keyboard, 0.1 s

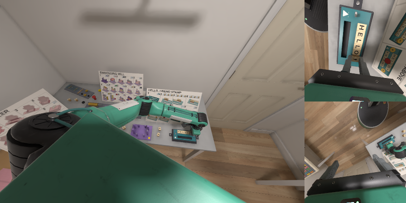R 527 329 36, 0 100 0, -88 0 48, 110. L 299 772 302, 1 100 1, 12 -1 99, 23. Base. Head 29 52. Camera 822, 0 78 62, 100 0 0

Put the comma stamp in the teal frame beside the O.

L> f2 x23
